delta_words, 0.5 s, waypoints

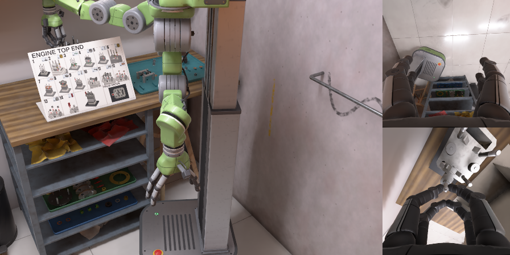R -628 766 1900, 1 100 0, 94 -1 -34, 4, tips 18 -11 146, 18 10 146, -18 5 146, -18 -6 146. L -34 857 972, 0 100 0, -89 0 -46, 126, tips 18 74 147, 18 -74 147, -18 -74 147, -18 74 147. Base. Camera 1782, 1 54 84, 100 -2 0

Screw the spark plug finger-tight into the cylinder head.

R left 11 up 1 away 15 cw 63 close 4t500517492i500476488m500479488r500520489 L right 0 tipaway 0 B500500500
